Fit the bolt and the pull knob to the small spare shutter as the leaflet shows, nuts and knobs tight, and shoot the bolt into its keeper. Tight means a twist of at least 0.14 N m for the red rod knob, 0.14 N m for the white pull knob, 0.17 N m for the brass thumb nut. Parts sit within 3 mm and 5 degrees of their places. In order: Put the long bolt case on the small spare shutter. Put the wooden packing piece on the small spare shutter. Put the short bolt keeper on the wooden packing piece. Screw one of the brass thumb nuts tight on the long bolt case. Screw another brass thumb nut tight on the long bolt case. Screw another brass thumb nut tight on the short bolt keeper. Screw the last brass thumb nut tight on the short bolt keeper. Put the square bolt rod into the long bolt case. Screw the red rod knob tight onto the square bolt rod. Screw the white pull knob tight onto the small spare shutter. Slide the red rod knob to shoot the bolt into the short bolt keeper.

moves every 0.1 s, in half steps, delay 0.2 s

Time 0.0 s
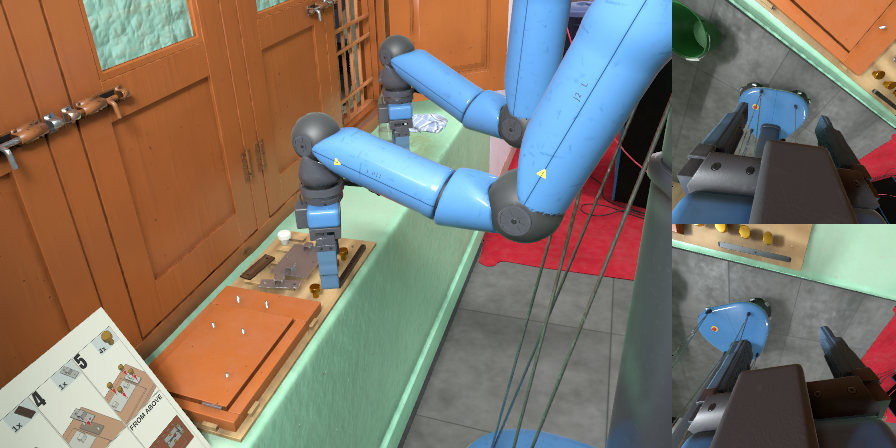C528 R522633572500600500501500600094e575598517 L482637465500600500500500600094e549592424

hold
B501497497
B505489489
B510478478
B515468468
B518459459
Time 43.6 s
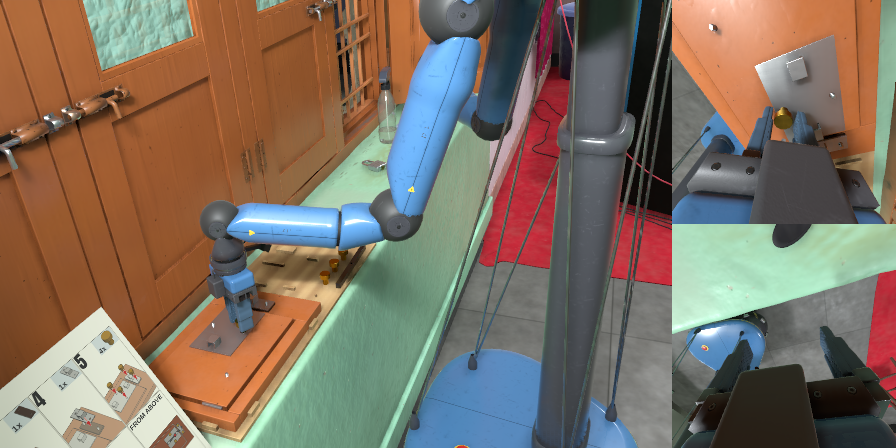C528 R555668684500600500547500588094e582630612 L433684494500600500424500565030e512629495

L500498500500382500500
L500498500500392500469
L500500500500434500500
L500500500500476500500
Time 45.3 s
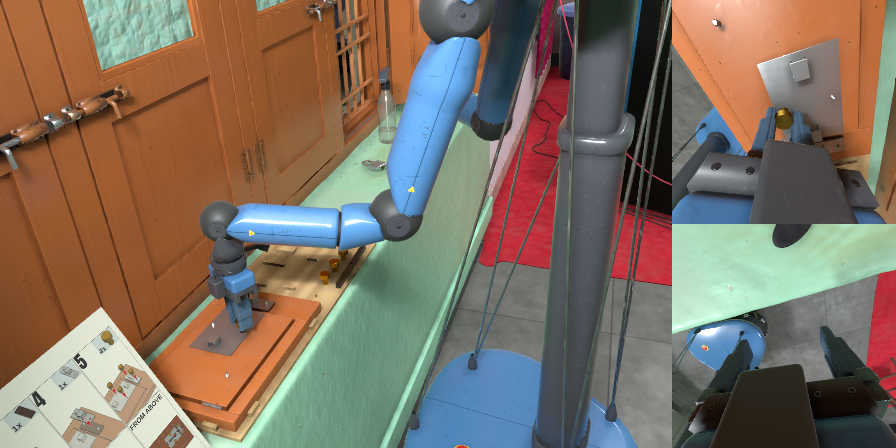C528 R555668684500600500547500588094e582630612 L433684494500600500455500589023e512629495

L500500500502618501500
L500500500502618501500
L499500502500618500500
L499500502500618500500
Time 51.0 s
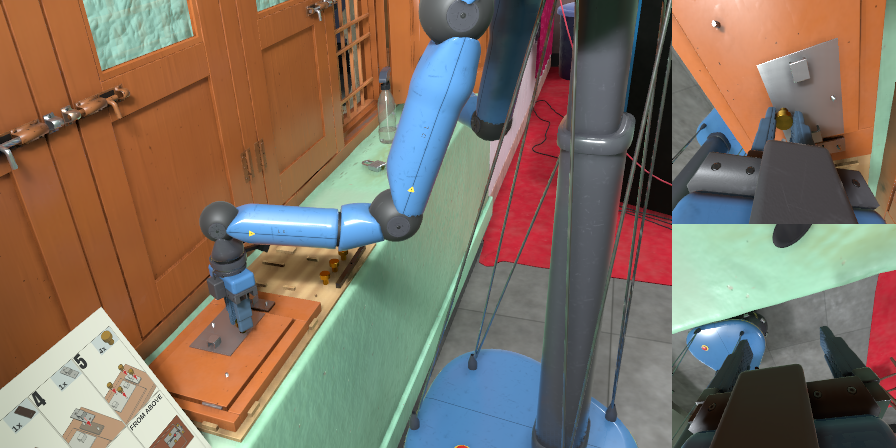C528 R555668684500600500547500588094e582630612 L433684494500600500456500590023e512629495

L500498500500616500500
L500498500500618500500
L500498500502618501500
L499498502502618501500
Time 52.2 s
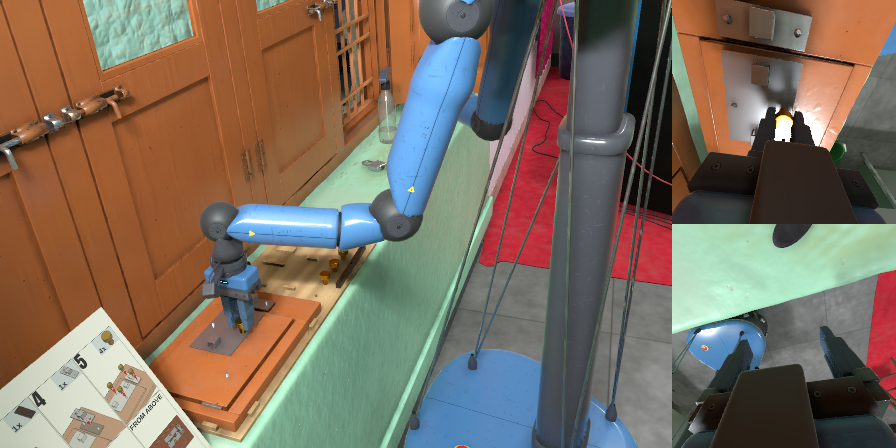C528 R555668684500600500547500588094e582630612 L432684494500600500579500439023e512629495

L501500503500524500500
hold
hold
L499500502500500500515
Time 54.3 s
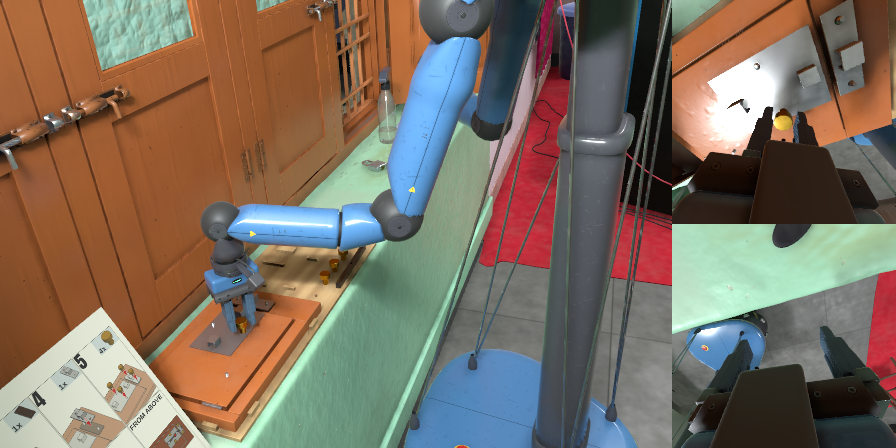C528 R555668684500600500547500588094e582630612 L432684494500600500573500568030e512629495

L500498500500382500500
L500500500500382500500
L501500498500382500500
L501500498500384500500
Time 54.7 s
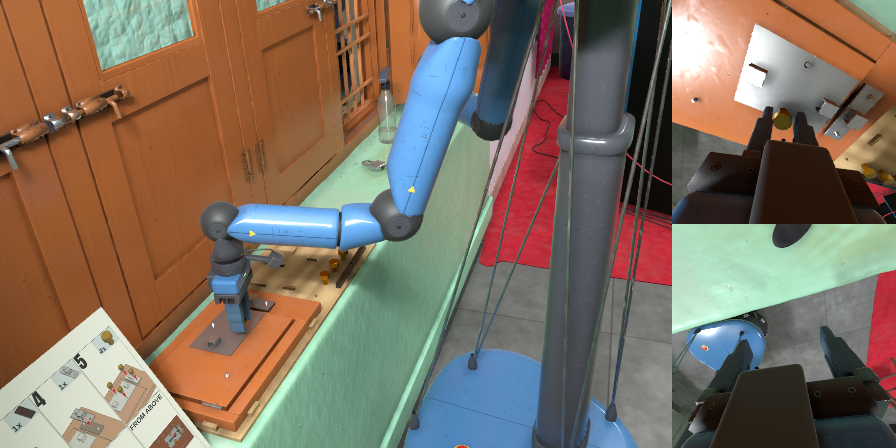C528 R555668684500600500547500588094e582630612 L432684494500600500492500600030e512629495

L500498500500384500500
L500498500500382500500
L500498500500382500500
L500500500500382500500
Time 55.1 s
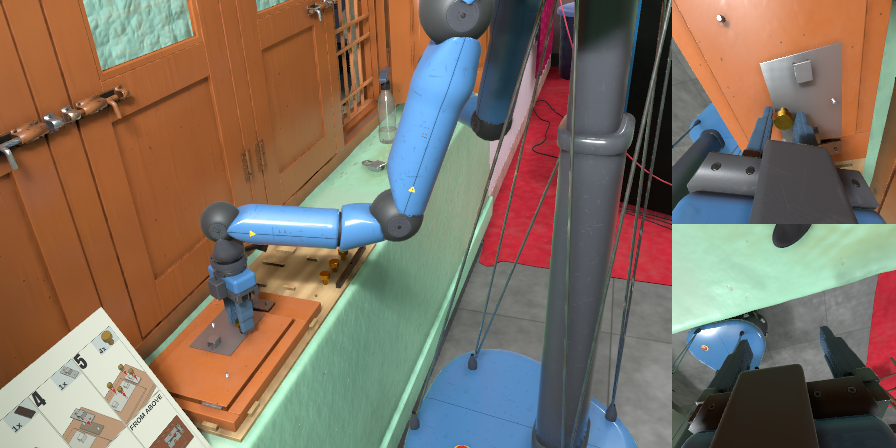C528 R555668684500600500547500588094e582630612 L432684494500600500417500556030e512629495

L500500500500390500469
L500500500500432500500
hold
hold
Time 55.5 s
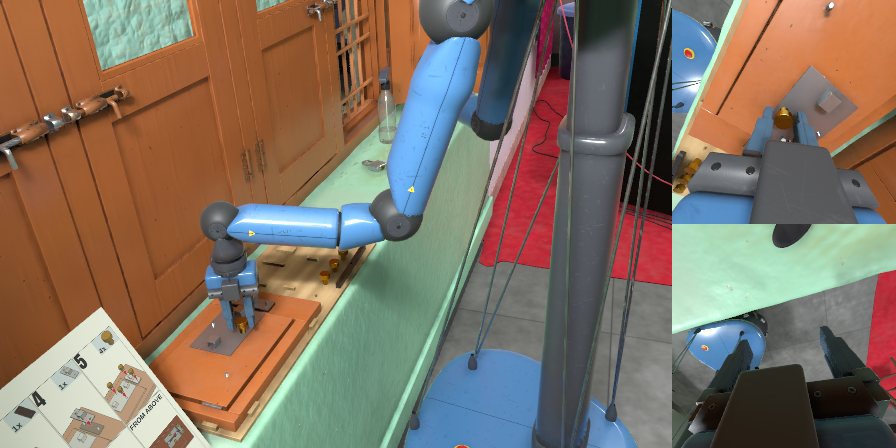C528 R555668684500600500547500588094e582630612 L432684494500600500403500478030e512629495

L500498500500508500500
L500500500500550500500
L500500500502594501500
L500500500502614501500
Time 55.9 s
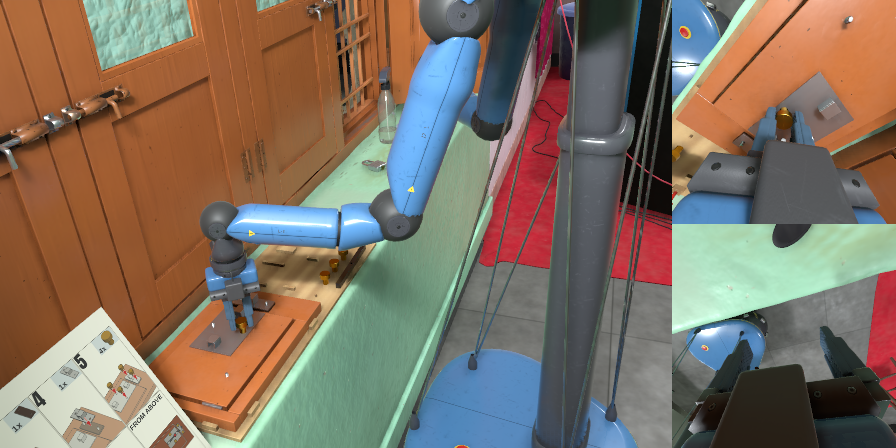C528 R555668684500600500547500588094e582630612 L432684494500600500402500481023e512629495

L500500500500616500500
L500500500500618500500
L500500500500618500500
L500500500500618500500
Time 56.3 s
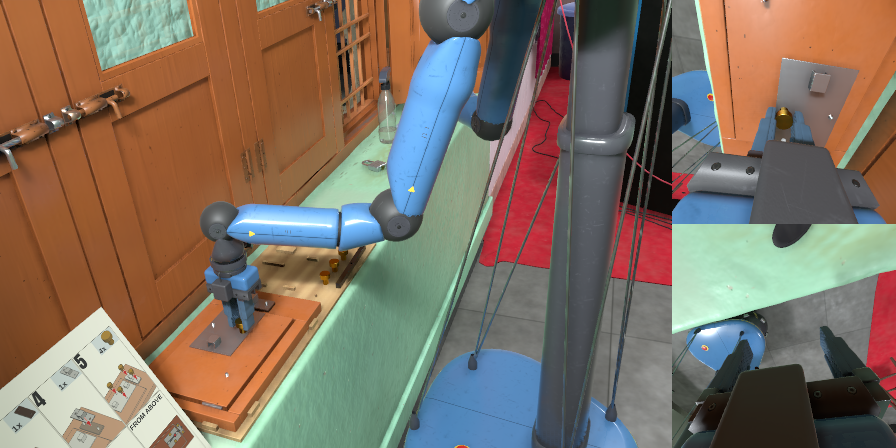C528 R555668684500600500547500588094e582630612 L433684494500600500421500561023e512629495

L500500500500618500500
L500500500500618500500
L500500500500616500500
L499500502500618500500
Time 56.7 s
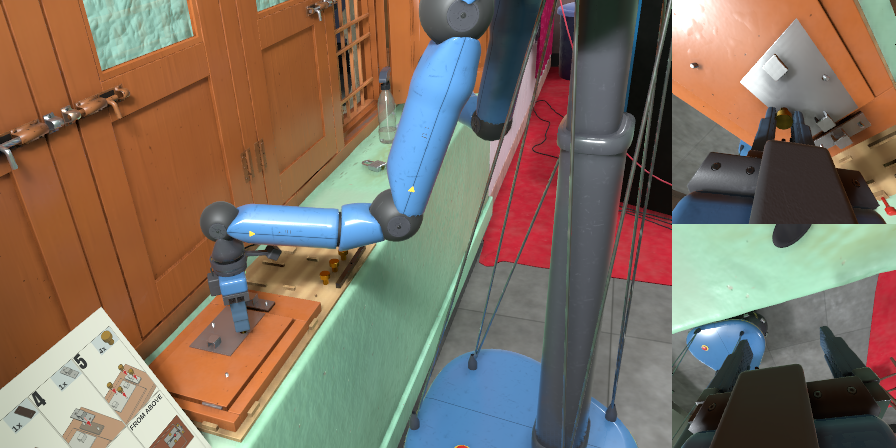C528 R555668684500600500547500588094e582630612 L433684494500600500499500600023e512629495

L499500502502618501500
L499500502502618501500
L499500502500618500500
L499500502500616500500
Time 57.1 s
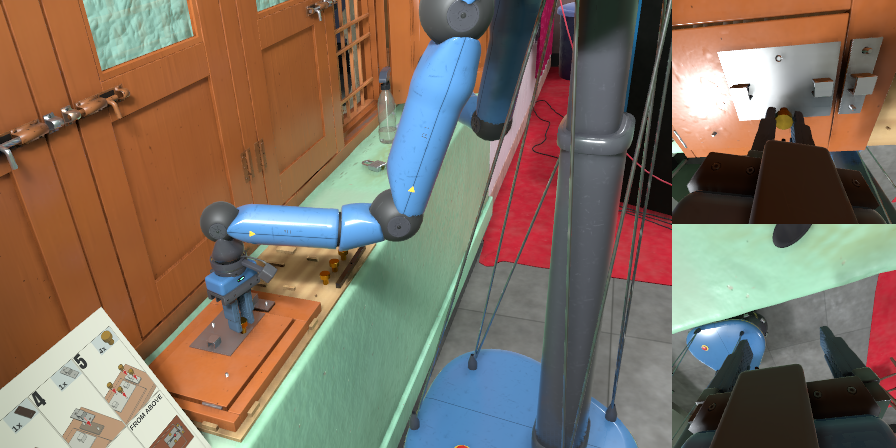C528 R555668684500600500547500588094e582630612 L433684494500600500577500563023e512629495

L499500502500616500500
L499500502500618500500
L499500502500618500500
L501500503500618500500
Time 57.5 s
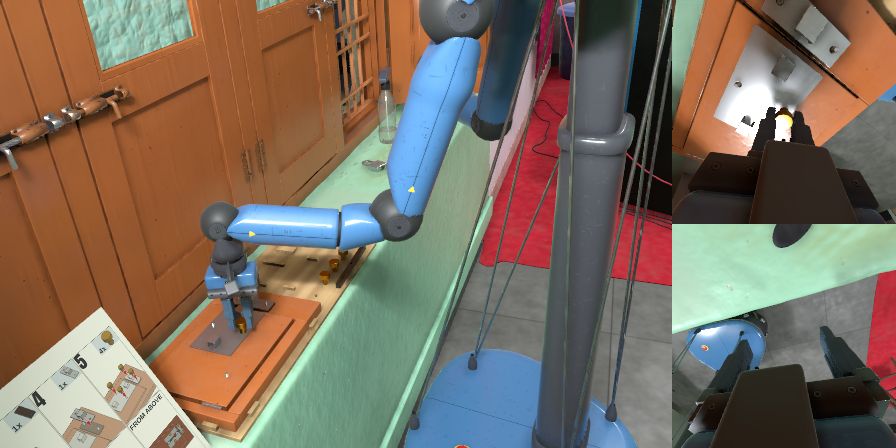C528 R555668684500600500547500588094e582630612 L432684494500600500598500480023e512629495

L501500503500610500500
L501500503501568498500
L501500503501524498500
hold
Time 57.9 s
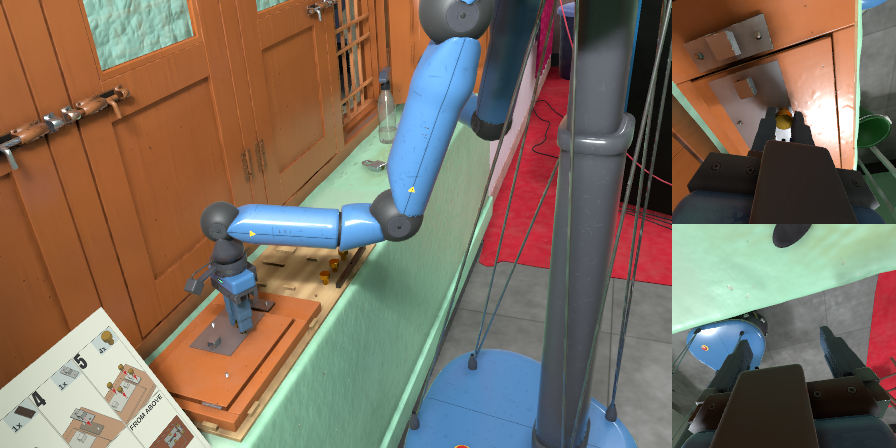C528 R555668684500600500547500588094e582630612 L432684494500600500552500414023e512629495

hold
L501500503500498500515
L501500503500498500507
hold
hold
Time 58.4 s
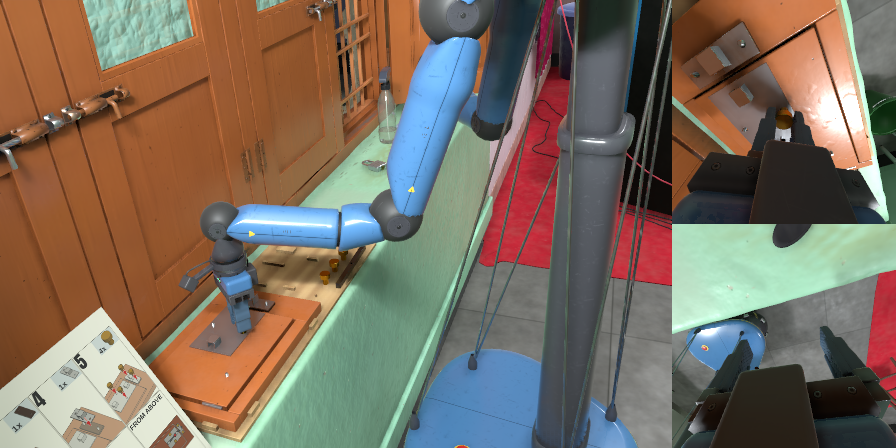C528 R555668684500600500547500588094e582630612 L432684494500600500548500412023e512629495

L500500500500492500500
L501500498500450500500
L501500498500406500500
L501500498500386500500
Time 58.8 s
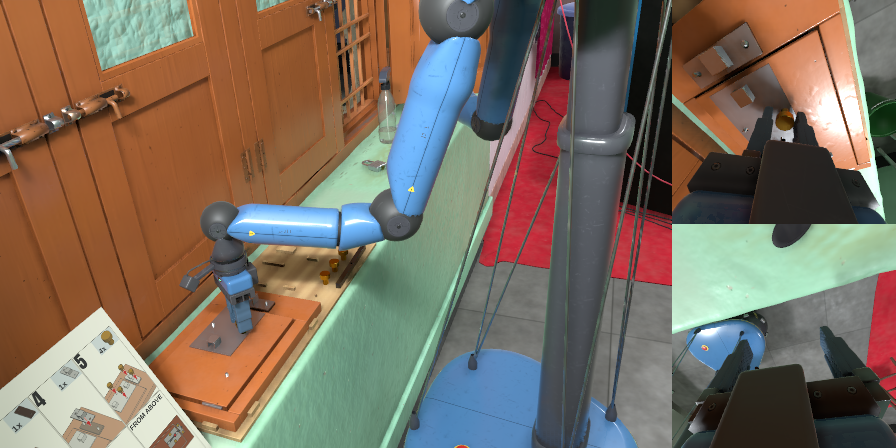C528 R555668684500600500547500588094e582630612 L432684494500600500561500421030e512629495

L500500500500382500500
L500500500500382500500
L500500500500382500500
L500500500500382500500
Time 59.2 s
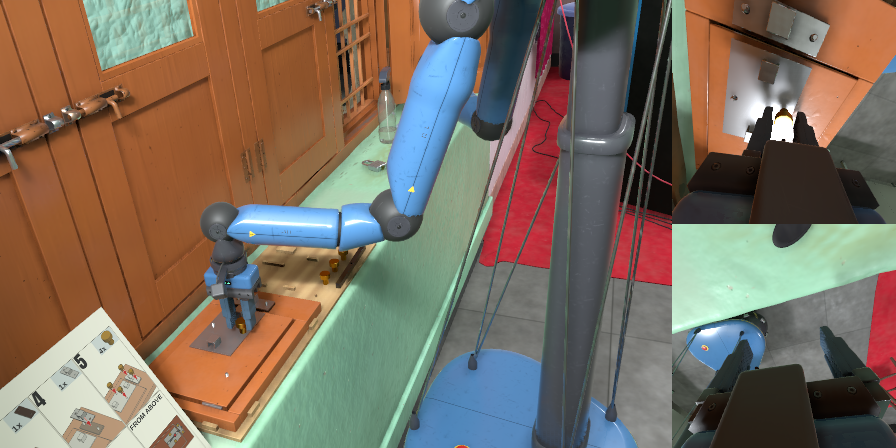C528 R555668684500600500547500588094e582630612 L432684494500600500600500497030e512629495

L500500500500384500500
L500498500500384500500
L500498500500382500500
L500500500500382500500
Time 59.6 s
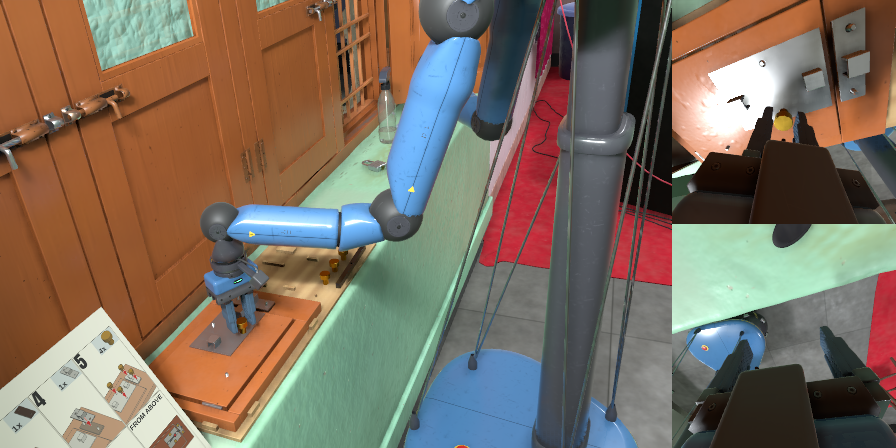C528 R555668684500600500547500588094e582630612 L432684494500600500565500576030e512629495

L500500500500382500500
L500498500500382500500
L501498498500382500500
L501500498500382500500
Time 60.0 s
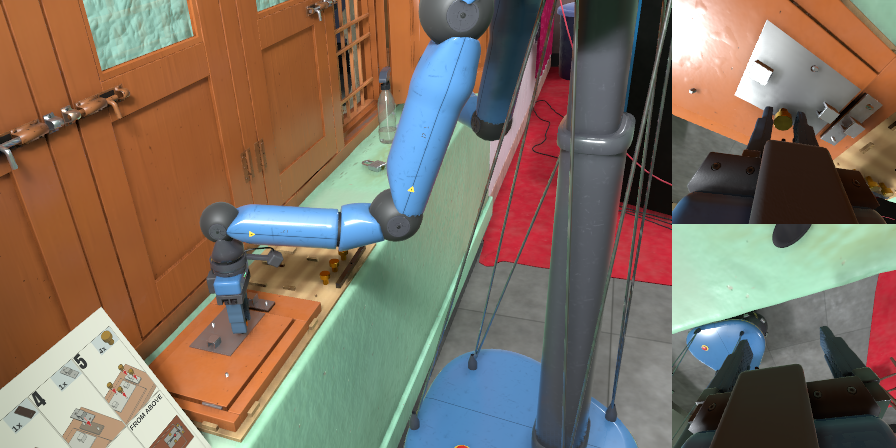C528 R555668684500600500547500588094e582630612 L432684494500600500481500598030e512629495

L500500500500382500500
L500498500500384500500
L500498500500384500500
L500500500500382500500
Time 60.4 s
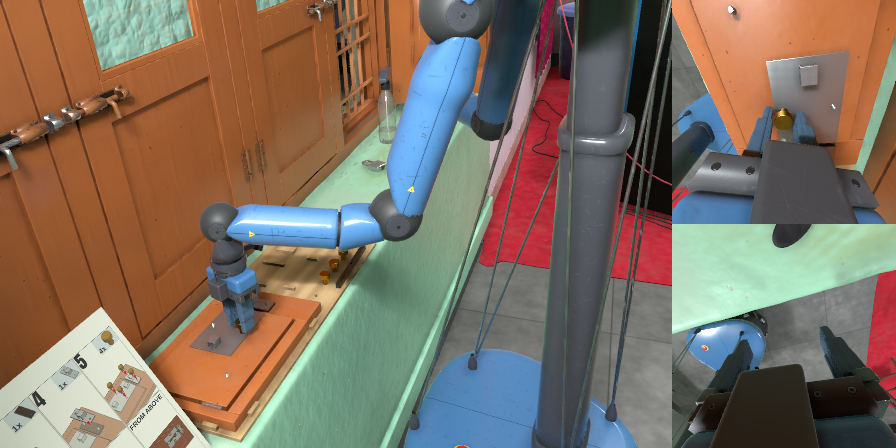C528 R555668684500600500547500588094e582630612 L432684494500600500412500547030e512629495

L499500502500390500469
L500500500500432500500
hold
hold
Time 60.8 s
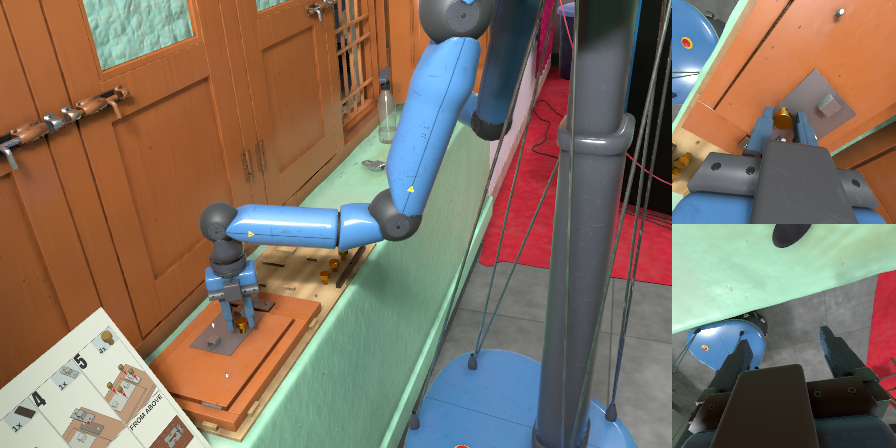C528 R555668684500600500547500588094e582630612 L432684494500600500403500475028e512629495

L500498500499500502500
hold
L500498500500508500500
L500500500500550500500
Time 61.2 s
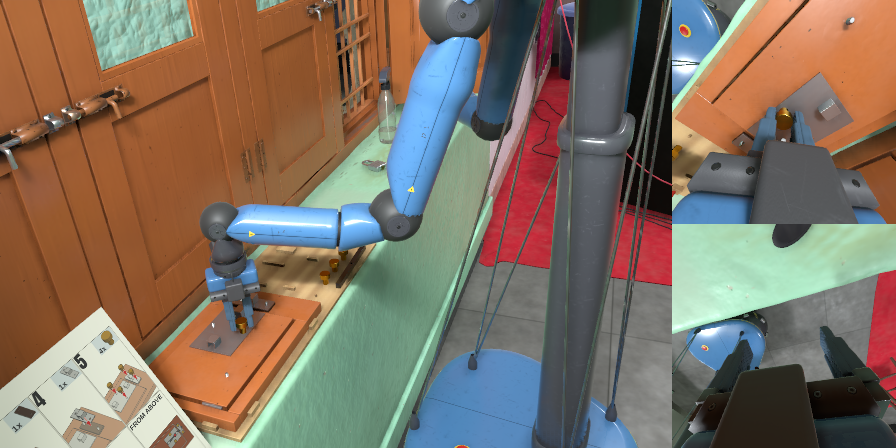C528 R555668684500600500547500588094e582630612 L432684494500600500404500474023e512629495

L500500500500594500500
L500500500500614500500
L500500500500618500500
L500500500500618500500
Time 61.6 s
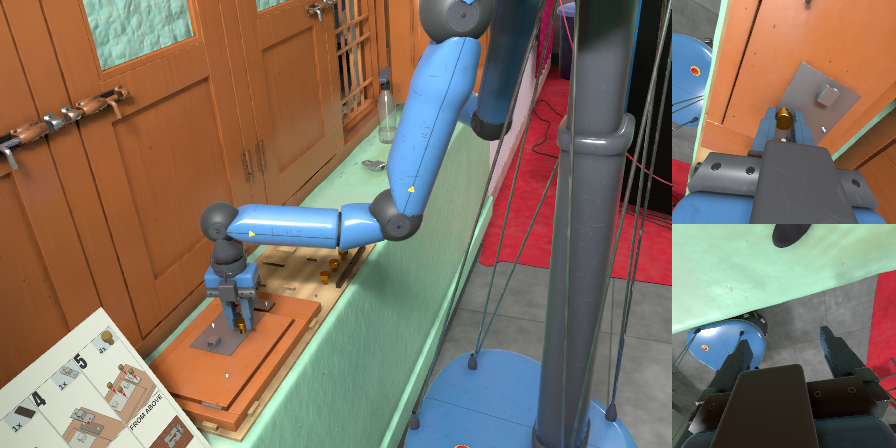C528 R555668684500600500547500588094e582630612 L432684494500600500405500532023e512629495

L499498502500616500500
L499498502500616500500
L499500502500618500500
L499500502500618500500
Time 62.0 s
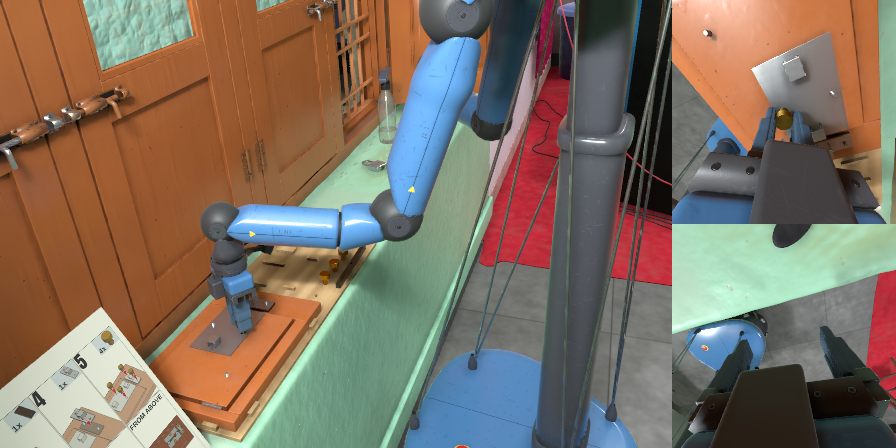C528 R555668684500600500547500588094e582630612 L433684494500600500465500594023e512629495

L499500502500618500500
L499498502500618500500
L499498502500618500500
L499498502500618500500
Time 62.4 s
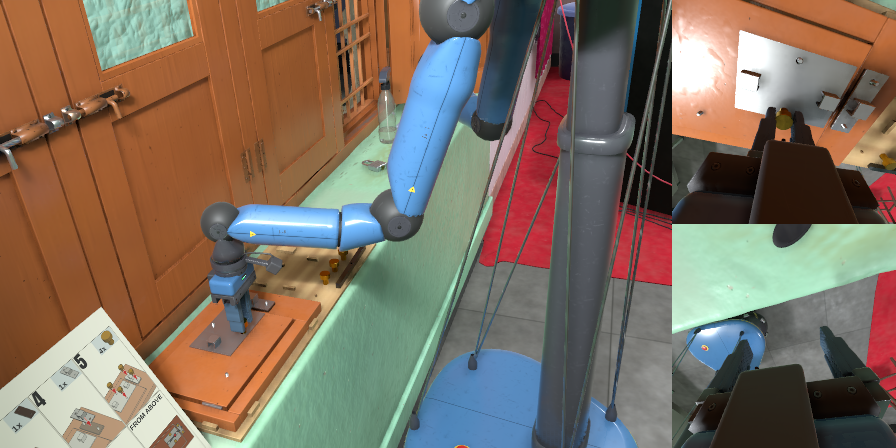C528 R555668684500600500547500588094e582630612 L433684494500600500552500585023e512629495

L499500502500618500500
L499498502500618500500
L499498502500618500500
L500498500500618500500
